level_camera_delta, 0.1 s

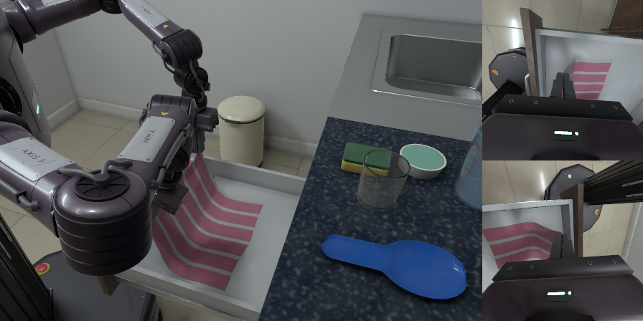R -213 605 548, -39 92 1, -87 -38 32, 2. L -123 606 810, 2 100 -2, 94 -2 -35, 2. Camera 1348, -1 63 78, 100 1 0

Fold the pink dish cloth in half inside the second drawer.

R503502498500500500498 L503502498500500499499
